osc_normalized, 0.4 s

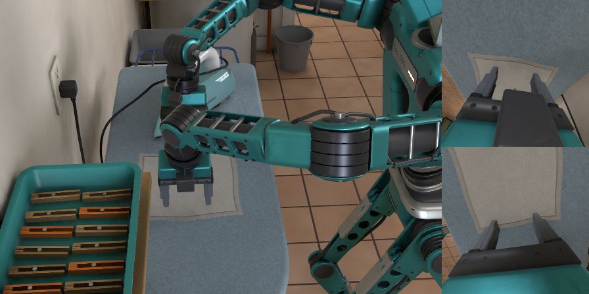R 543 -40 924, 0 22 -98, 100 1 0, 72. L 541 146 924, 0 -22 -98, 100 1 0, 72. Camera 509 1057 1743, -3 -79 -61, -100 5 -1

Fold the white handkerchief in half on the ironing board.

[-0.003, 0.004, -0.178, 0.000, 0.000, 0.000, -0.53, -0.003, 0.004, -0.180, 0.002, 0.002, -0.010, -0.53]
